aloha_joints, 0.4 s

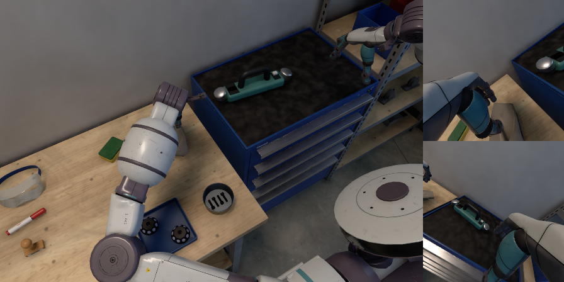R joints 146 67 -61 118 -90 104 -131, 589 -321 329, 0 0 -100, 100 0 0, 119, tips 21 -13 152, 30 130 154, 6 130 155. L joints 134 51 -78 99 73 -81 44, 834 226 156, 0 -1 -100, -100 8 0, 47, tips 21 -24 153, 30 -91 155, 6 -92 155. Torso joints 280. Camera 121 438 1032, 51 -26 -82, -49 -87 -3
[2.344, 0.882, -1.357, 1.728, 1.270, -1.406, 0.769, 0.39, 0.021, -0.024, 0.153, 0.030, -0.091, 0.155, 0.006, -0.092, 0.155, 2.555, 1.175, -1.072, 2.054, -1.565, 1.822, -2.290, 1.00, 0.021, -0.013, 0.152, 0.030, 0.130, 0.154, 0.006, 0.130, 0.155, 0.280]

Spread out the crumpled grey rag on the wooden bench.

[2.252, 1.024, -1.374, 1.789, 1.243, -1.297, 0.706, 0.39, 0.021, -0.024, 0.153, 0.030, -0.091, 0.155, 0.006, -0.092, 0.155, 2.550, 1.178, -1.074, 2.058, -1.567, 1.819, -2.289, 1.00, 0.021, -0.013, 0.152, 0.030, 0.130, 0.154, 0.006, 0.130, 0.155, 0.283]
